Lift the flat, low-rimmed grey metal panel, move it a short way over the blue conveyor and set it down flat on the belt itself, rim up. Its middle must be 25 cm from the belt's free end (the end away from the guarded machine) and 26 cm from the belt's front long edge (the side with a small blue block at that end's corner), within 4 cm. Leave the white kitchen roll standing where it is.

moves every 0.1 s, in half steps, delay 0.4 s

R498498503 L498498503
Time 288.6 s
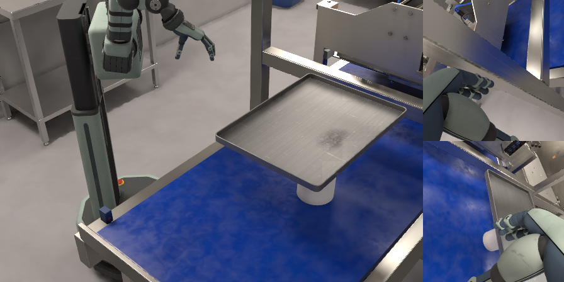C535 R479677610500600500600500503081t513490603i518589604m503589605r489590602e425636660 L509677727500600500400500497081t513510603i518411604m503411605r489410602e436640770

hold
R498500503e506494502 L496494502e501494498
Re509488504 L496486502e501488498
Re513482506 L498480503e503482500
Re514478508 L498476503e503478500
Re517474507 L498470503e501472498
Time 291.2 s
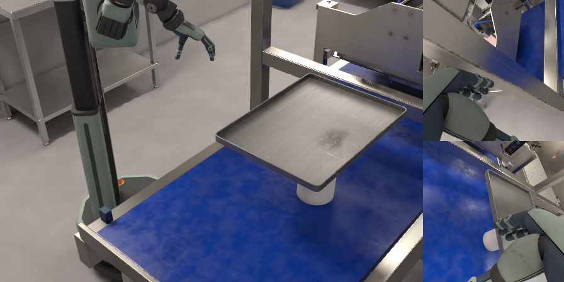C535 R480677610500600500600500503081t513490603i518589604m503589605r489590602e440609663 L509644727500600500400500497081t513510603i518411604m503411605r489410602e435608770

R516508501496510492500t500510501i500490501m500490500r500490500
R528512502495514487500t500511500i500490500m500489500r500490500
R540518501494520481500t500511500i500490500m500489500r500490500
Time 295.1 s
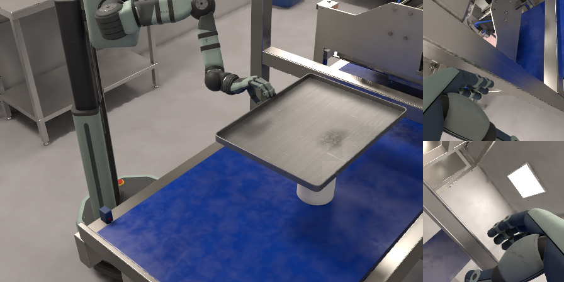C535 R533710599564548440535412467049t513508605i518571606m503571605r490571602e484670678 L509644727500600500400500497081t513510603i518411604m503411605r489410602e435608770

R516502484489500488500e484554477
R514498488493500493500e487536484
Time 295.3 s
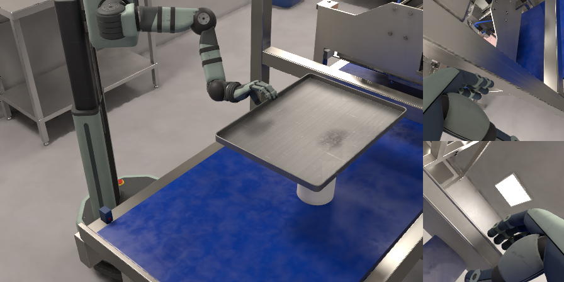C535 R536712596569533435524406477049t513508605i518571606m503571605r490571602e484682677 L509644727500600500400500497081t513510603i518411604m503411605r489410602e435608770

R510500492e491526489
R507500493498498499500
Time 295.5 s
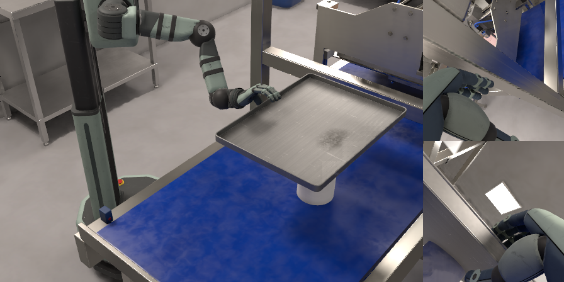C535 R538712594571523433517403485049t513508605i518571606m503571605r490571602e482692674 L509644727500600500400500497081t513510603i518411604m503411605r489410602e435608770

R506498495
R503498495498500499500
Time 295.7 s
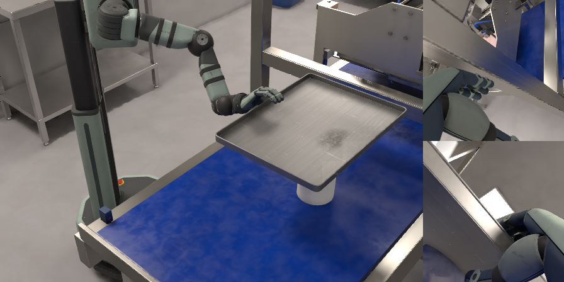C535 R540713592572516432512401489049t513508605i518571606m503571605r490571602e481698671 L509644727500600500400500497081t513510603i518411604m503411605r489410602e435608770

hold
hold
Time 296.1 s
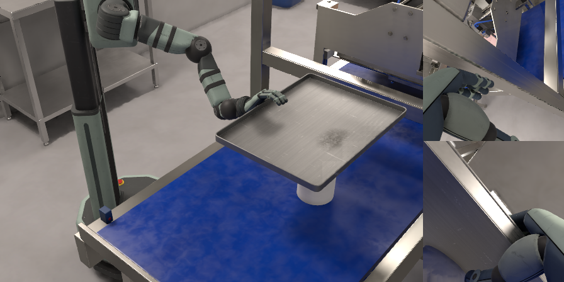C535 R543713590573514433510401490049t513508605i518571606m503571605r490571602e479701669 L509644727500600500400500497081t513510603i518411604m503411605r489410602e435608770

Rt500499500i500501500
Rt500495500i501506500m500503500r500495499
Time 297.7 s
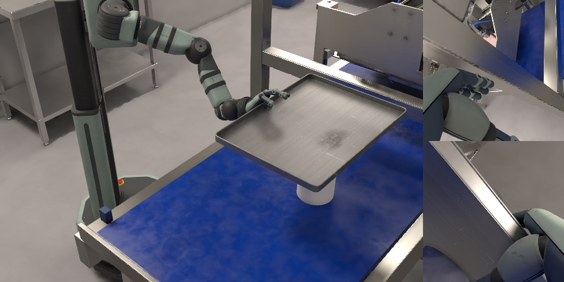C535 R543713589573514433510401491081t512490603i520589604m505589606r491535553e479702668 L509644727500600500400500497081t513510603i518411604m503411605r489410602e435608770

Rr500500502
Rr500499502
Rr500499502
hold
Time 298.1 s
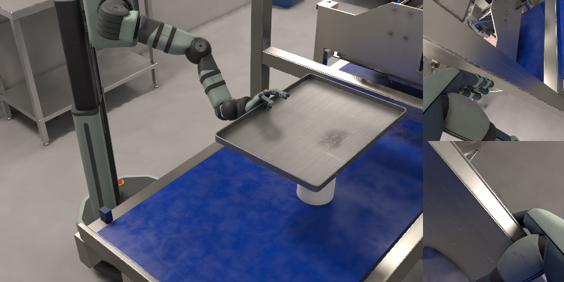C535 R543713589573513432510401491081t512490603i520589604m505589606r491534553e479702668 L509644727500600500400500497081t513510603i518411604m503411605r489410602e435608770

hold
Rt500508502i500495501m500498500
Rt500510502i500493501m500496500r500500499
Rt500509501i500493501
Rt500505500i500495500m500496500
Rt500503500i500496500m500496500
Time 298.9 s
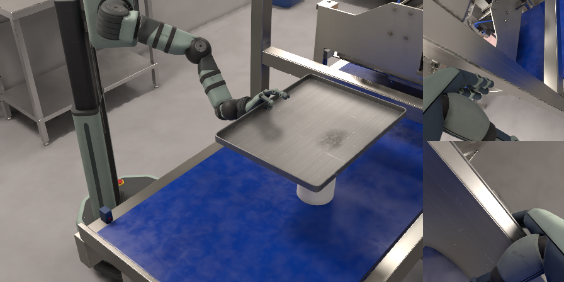C535 R543713589573514433510401491078t512495604i520584605m505587606r491534556e479702668 L509644727500600500400500497081t513510603i518411604m503411605r489410602e435608770

Rt500505500i500496500m500496500
Rt500504500i500496500m500496500
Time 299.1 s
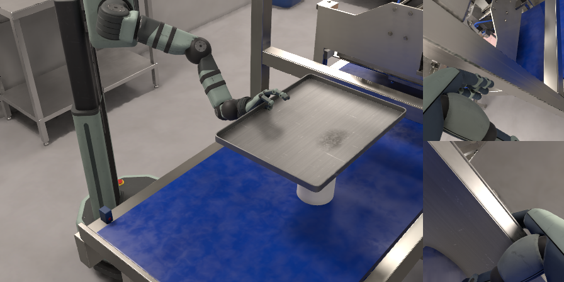C535 R543713589573514433510401491070t513500605i520581606m505585606r491534555e479702668 L509644727500600500400500497081t513510603i518411604m503411605r489410602e435608770

Rt500504500i500496500m500496500
Rt500504500i500496500m500495500
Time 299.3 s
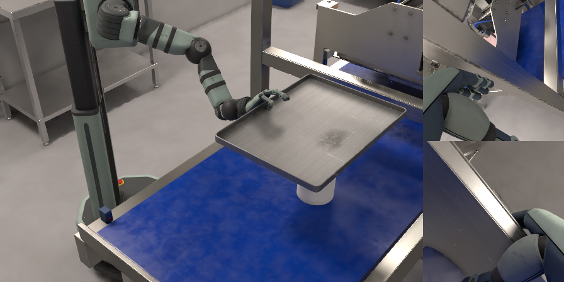C535 R543713589573514433510401491066t513502605i520578605m505582606r491534555e479702668 L509644727500600500400500497081t513510603i518411604m503411605r489410602e435608770

Rt500504500i500496500m500495500
Rt500504500i500496500m500495500
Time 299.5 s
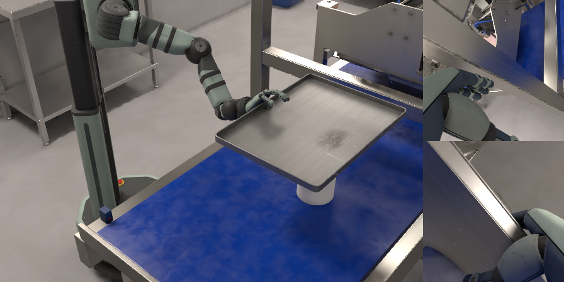C535 R543713589573514433510401491060t513505605i520575605m505580606r491534555e479702668 L509644727500600500400500497081t513510603i518411604m503411605r489410602e435608770

Rt500504500i500495500m500495500
Rt500504500i500495500m500495500
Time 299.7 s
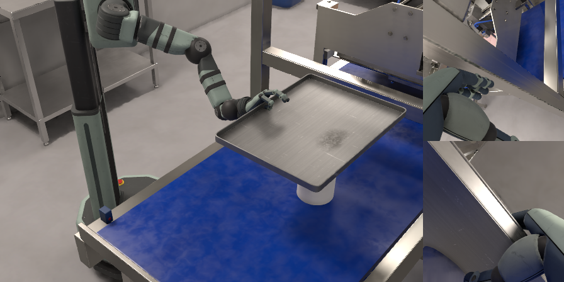C535 R543713589573514433510401491057t513506605i520574605m505578606r491534555e479702668 L509644727500600500400500497081t513510603i518411604m503411605r489410602e435608770

Rt500503500i500495500m500495500
Rt500504500i500495500m500495500
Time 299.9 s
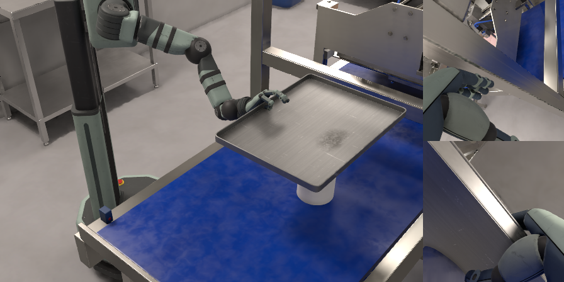C535 R543713589573514433510401491050t513509605i520570605m505574606r491534555e479702668 L509644727500600500400500497081t513510603i518411604m503411605r489410602e435608770

Rt500504500i500495500m500494500
Rt500504500i500495500m500494500
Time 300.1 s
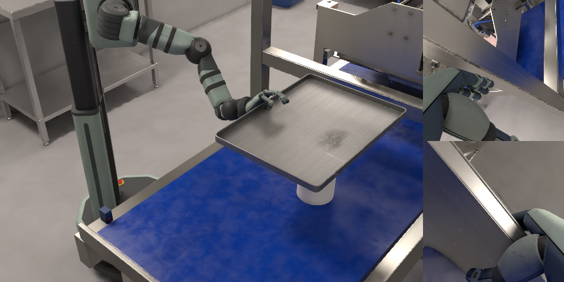C535 R543713589573514433510401491045t513512605i520568605m505571606r491534555e479702668 L509644727500600500400500497081t513510603i518411604m503411605r489410602e435608770

Rt500504500i500494500m500494500
Rt500499500i500494500m500494500
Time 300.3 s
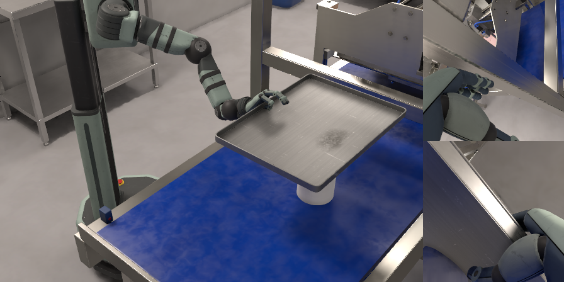C535 R543713589573514433510401491040t513514605i519565606m505568606r491534555e479702668 L509644727500600500400500497081t513510603i518411604m503411605r489410602e435608770

Ri500494500m500494500
Rt500498500i500494500m500494500
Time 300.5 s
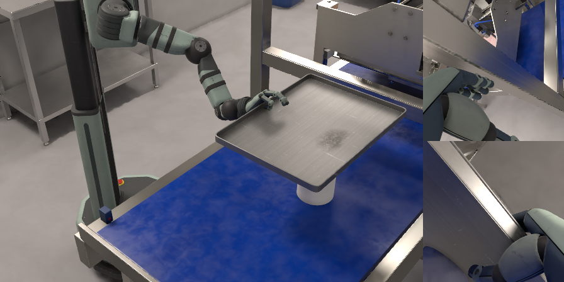C535 R543713589573514433510401491035t513516605i519561606m505565606r491534555e479702668 L509644727500600500400500497081t513510603i518411604m503411605r489410602e435608770

Ri500494500m501494500
Ri500494500m501494500
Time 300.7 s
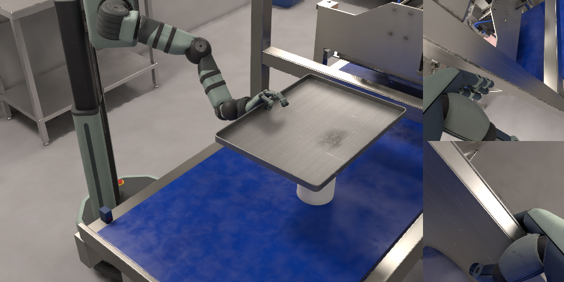C535 R543713589573513433510401491029t513518605i519558606m505561606r491534555e479702668 L509644727500600500400500497081t513510603i518411604m503411605r489410602e435608770

Ri500494500m500494500
Ri500494500m500494500
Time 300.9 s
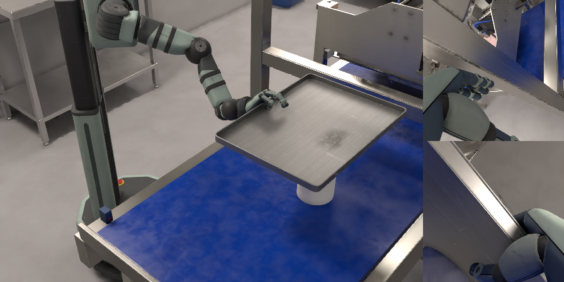C535 R543713589573513433510401491026t513518605i520555606m505558606r491534555e479702668 L509644727500600500400500497081t513510603i518411604m503411605r489410602e435608770

Ri500494500m500494500
Rm500494499
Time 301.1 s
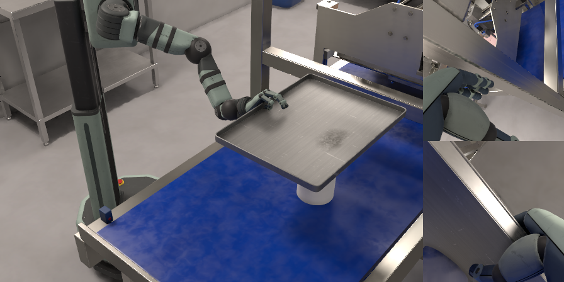C535 R543713589573514433510401491023t512516605i520551606m505553606r491534555e479702668 L509644727500600500400500497081t513510603i518411604m503411605r489410602e435608770

Rt501510499i499495498m500496498
Rt502521495i498492496m499493495r500500498
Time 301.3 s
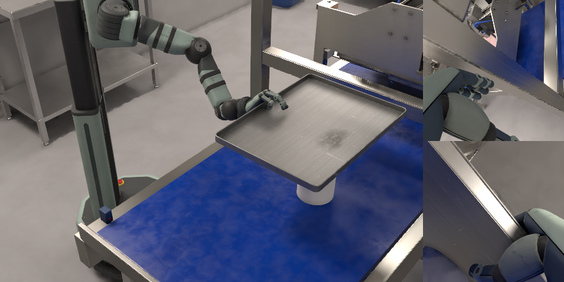C535 R543713589573514433510401491020t512516605i520547606m506550606r491534555e479702668 L509644727500600500400500497081t513510603i518411604m503411605r489410602e435608770

Rt503531489i497488494m499489493
Rt503527488i496487492m499489493r500500497
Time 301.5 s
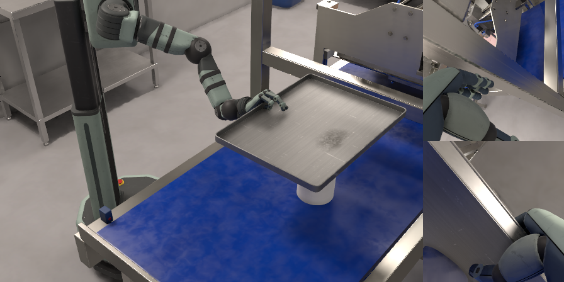C535 R543713589573514433510401491016t512516605i520544606m506546606r491534555e479702668 L509644727500600500400500497081t513510603i518411604m503411605r489410602e435608770

Rt502525489i495485491m499490495
Ri495484491r500500498
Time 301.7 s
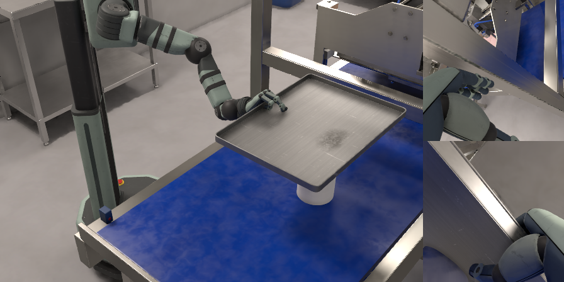C535 R543713589573514433510401491010t513518605i519540605m505543605r491534555e479702668 L509644727500600500400500497081t513510603i518411604m503411605r489410602e435608770

Rr500500498
Ri494485492r500500498
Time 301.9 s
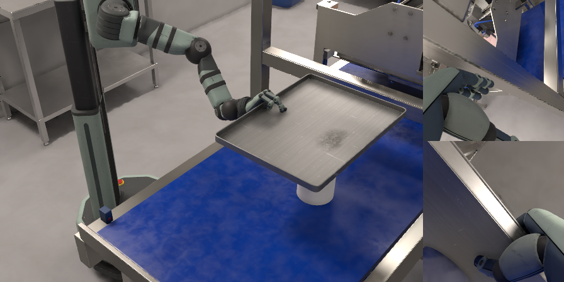C535 R543713589573513433510401491000t513527603i519538604m504539602r491534554e479702668 L509644727500600500400500497081t513510603i518411604m503411605r489410602e435608770

hold
hold
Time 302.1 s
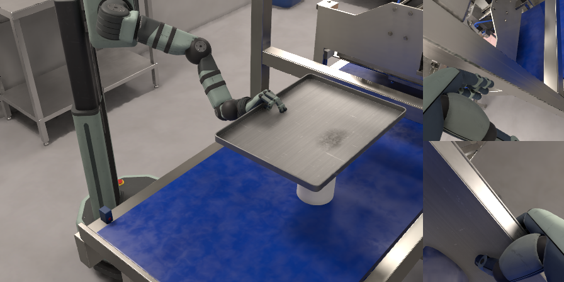C535 R543713589573513433510401491000t513528603i519538604m504538602r491534552e479702668 L509644727500600500400500497081t513510603i518411604m503411605r489410602e435608770

R495496504
hold
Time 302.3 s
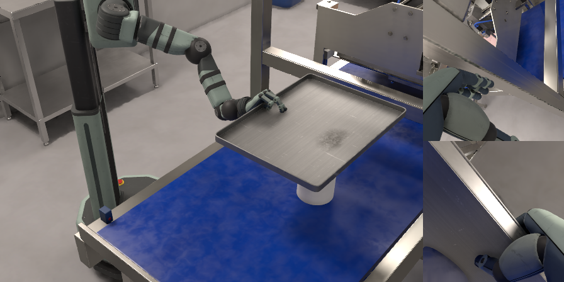C535 R543713589573513432510401491000t513528603i519538604m505538603r491534552e479702668 L509644727500600500400500497081t513510603i518411604m503411605r489410602e435608770

R495496504
hold
hold
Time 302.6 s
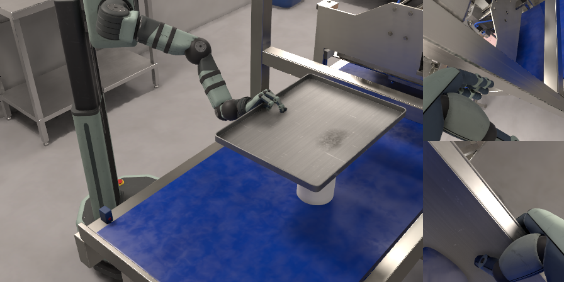C535 R543713589573513433510401491000t513527603i519537604m505538603r491534551e479702668 L509644727500600500400500497081t513510603i518411604m503411605r489410602e435608770

R496490502
R496480502502500501500e504490512
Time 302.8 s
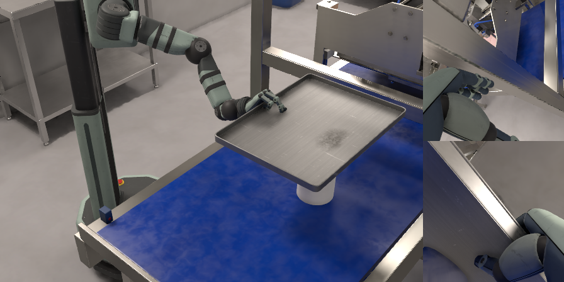C535 R543713590573513433510401491000t513527603i519537604m505538603r491534551e479702668 L509644727500600500400500497081t513510603i518411604m503411605r489410602e435608770

R496464502e507482522
R499446502502500501500e511468522
R501432498503502502500t502527488i495488493r500500498
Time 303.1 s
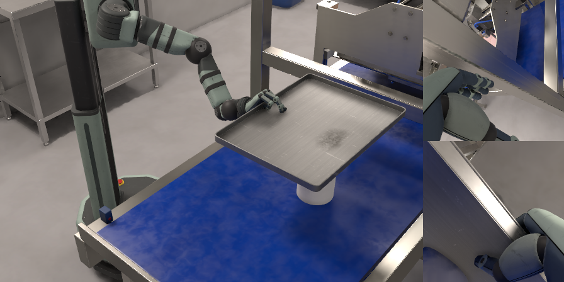C535 R543713590573513433510401491000t513527603i519537604m505538603r491534551e479702668 L509644727500600500400500497081t513510603i518411604m503411605r489410602e435608770

R505426493504502505500
R509418487505502506500t503530487i496491495m499496497r500500497
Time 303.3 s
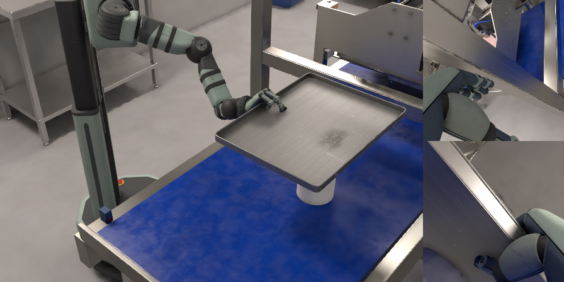C535 R543711589573514433510401491000t513527603i519536604m505537602r491534551e479701669 L509644727500600500400500497081t513510603i518411604m503411605r489410602e435608770

R516414484507500507500r500500497
R521414483510500510500i497493496m500499499r500500497
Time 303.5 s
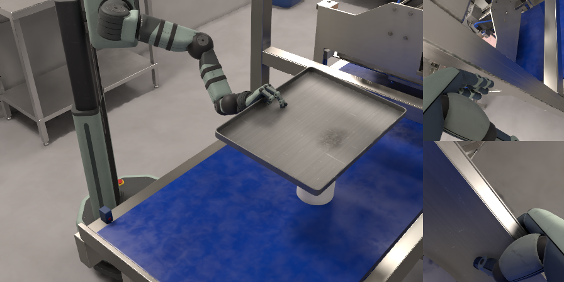C535 R544706589573515433511401490000t513525604i519535603m505535601r491534551e480699671 L509644727500600500400500497081t513510603i518411604m503411605r489410602e435608770

R523412482512502514500m500501501
R523412482515502518500i498496498m500498499
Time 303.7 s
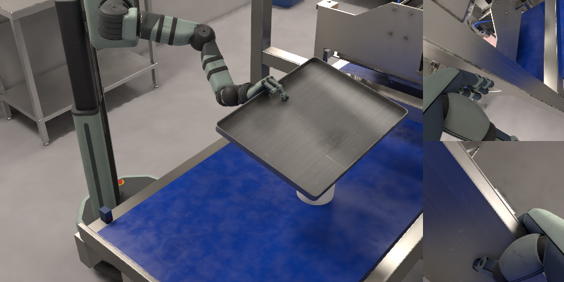C535 R545700587572519433514402487000t513523604i518534602m504533600r491535552e482692673 L509644727500600500400500497081t513510603i518411604m503411605r489410602e435608771

R523414482515500520500t504537485i498494496r500500498
R523420477517500521500
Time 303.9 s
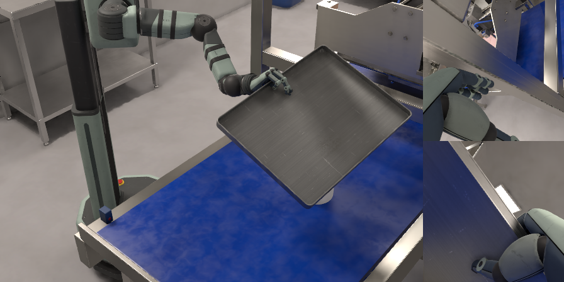C535 R547693585571526435519403482000t513521604i518533602m504532599r491535552e484684675 L510644727500600500400500497081t513510603i518411604m503411605r489410602e435608771

R527422475517500521500
R532424471517498521500
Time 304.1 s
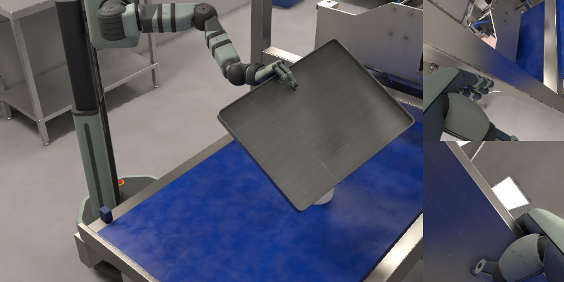C535 R551686582569536437525407475002t512518605i517532601m504532600r491535552e484674676 L510644726500600500400500497081t513510603i518411604m503411605r489410602e435608771

R535424471511494522500
R525420478502490521500
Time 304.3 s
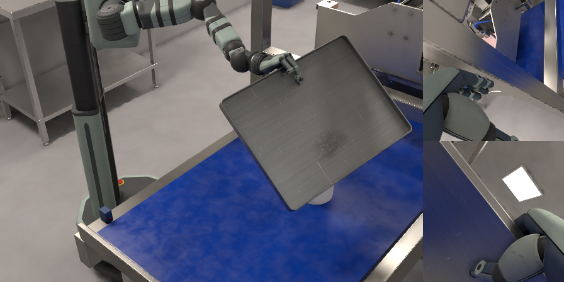C535 R553680579565548440534412467002t512516605i517531601m504530598r492535552e483665677 L510644727500600500400500497081t513510603i518411604m503411605r489410602e435608771

R512418489493484520500
R498418499485482514500
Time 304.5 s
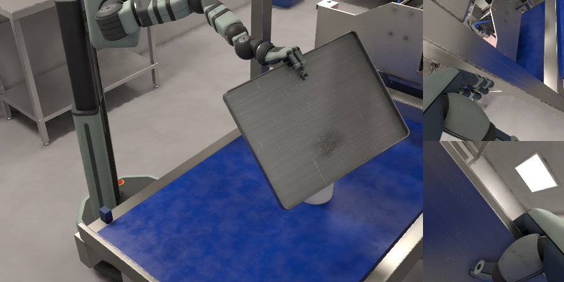C535 R556676576561556444540417460001t513516605i517531600m504530598r492534552e482658674 L509644727500600500400500497081t513510603i518411604m503411605r489410602e435608771

R485424504483484510500
R480430508486490502500
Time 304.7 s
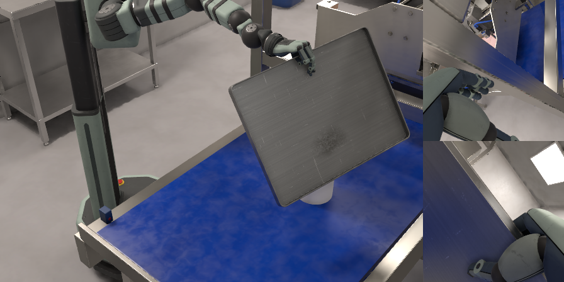C535 R561670571554569451551427454002t515516605i517531601m504530598r492534553e480653666 L510644726500600500400500497081t513510603i518411604m503411605r489410602e435608771

R478436507r500500497
R482450505491498496500
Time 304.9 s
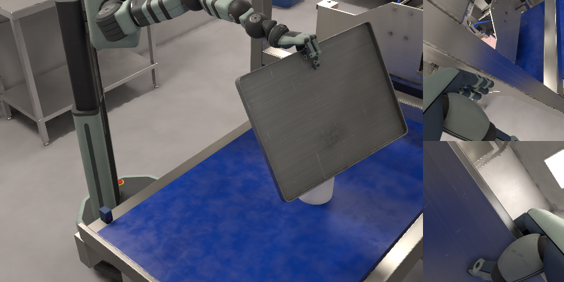C535 R562666570551572453557431456001t516516605i517531601m504530598r492534553e478649659 L510645726500600500400500497081t513510603i518411604m503411605r489410602e435608771

R485460504
R488474506492500494500
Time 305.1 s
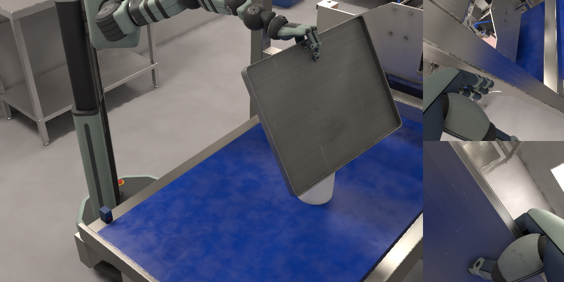C535 R562660569550573454563432462000t516517605i517531600m504530598r492534553e476646655 L510644726500600500400500497081t513510603i518411604m503411605r489410602e435607771

hold
R493482510492500494500
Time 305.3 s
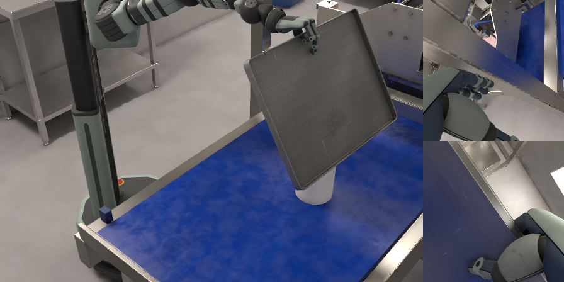C535 R560655569551573454564432464000t516518605i516530600m504530598r491534554e475644654 L509644727500600500400500497081t513510603i518411604m503411605r489410602e435607771

hold
hold
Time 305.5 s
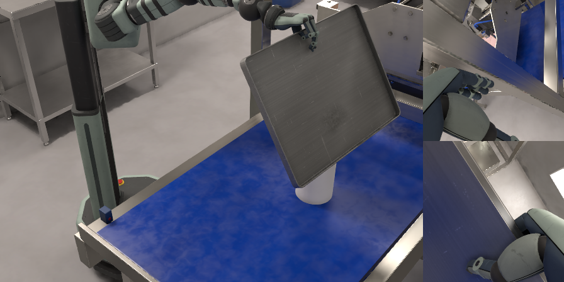C535 R559652569551572453565432465000t517518605i516530600m504530598r491534554e474643653 L510644727500600500400500497081t513510603i518411604m503411605r489410602e435608771

hold
hold
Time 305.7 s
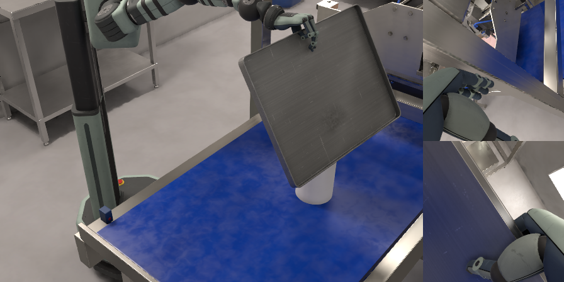C535 R559652568551572453564431465000t517517605i516531600m504530598r492534554e474643654 L510644726500600500400500497081t513510603i518411604m503411605r489410602e435608771

R488482506
R487478508
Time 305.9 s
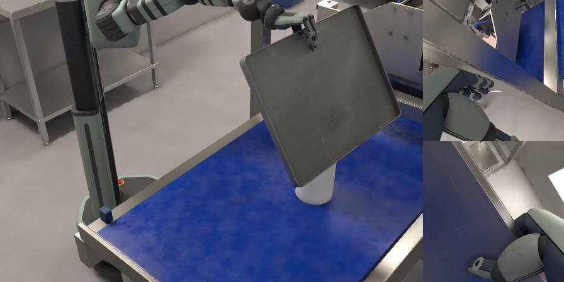C535 R559651569551571453564431465000t517517605i516530600m504530598r492534554e474643654 L510644727500600500400500497081t513510603i518411604m503411605r489410602e435608771

R489476509492500494500
R489476509
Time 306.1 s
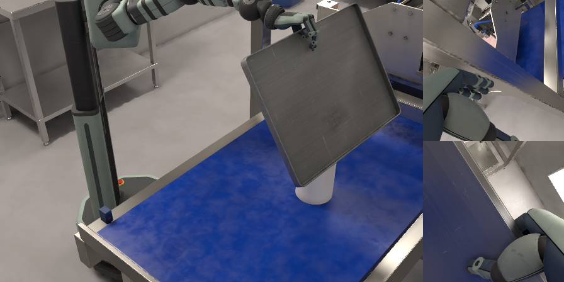C535 R559651569552571453564431466000t518517605i516530600m504530598r491534554e474643654 L510644727500600500400500497081t513510603i518411604m503411605r489410602e435608771

Re502512490
hold
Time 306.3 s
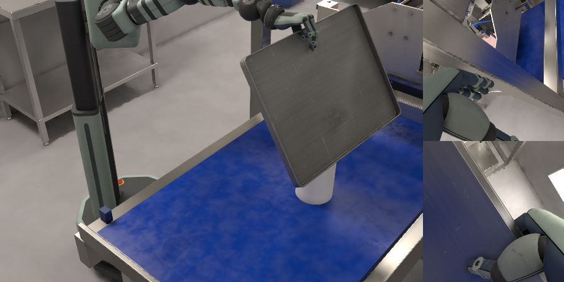C535 R559651569551572453564431465000t518517605i516530600m504530598r492534554e474643654 L510644727500600500400500497081t513510603i518411604m503411605r489410602e435608771

hold
R486482502
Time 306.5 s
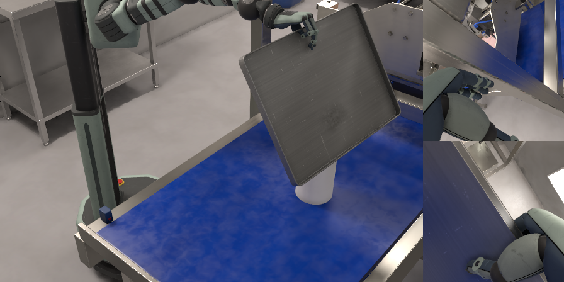C535 R559651569552571452564431466000t518517605i516531600m504530598r492534554e474642655 L510644726500600500400500497081t513510603i518411604m503411605r489410602e435608771

R481478499
R471472492
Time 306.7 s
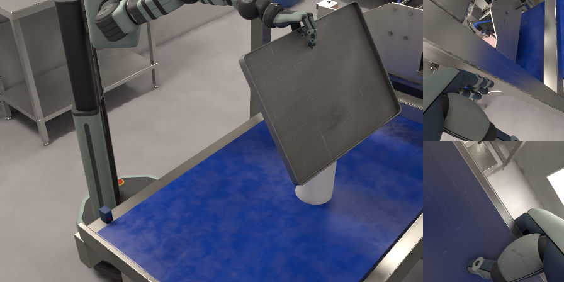C535 R559650569552571452563431466000t518517605i516530600m504530598r492534554e474642655 L510644727500600500400500497081t513510603i518411604m503411605r489410602e435608771

R460468487
R447462478e491494474
